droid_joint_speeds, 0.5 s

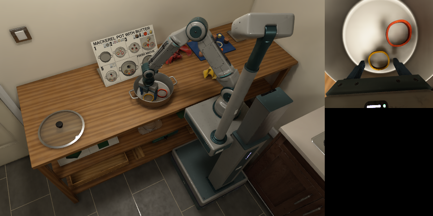R joints -24 42 30 110 -33 37 126, 388 353 37, 0 0 -100, -78 -63 0, 83. Torso joints 547. Base. Camera -474 727 1207, 51 -28 -81, -44 -90 3

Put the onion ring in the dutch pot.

[0.37, -0.38, 0.27, 0.08, 0.25, 0.28, -0.34, 0.24, 0.001, 0.000, 0.000, 0.000]
